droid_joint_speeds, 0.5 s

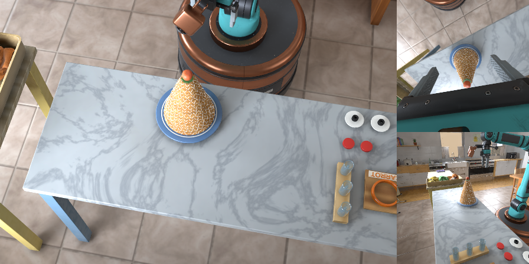R joints -4 -9 91 0 98 9, 547 31 373, 1 -1 -100, 8 100 -1, 110. Camera 1485 315 1620, -41 -15 -90, -33 95 -1

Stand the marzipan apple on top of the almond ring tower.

[-0.04, -0.11, 0.07, 0.00, 0.04, 0.04, 0.00]
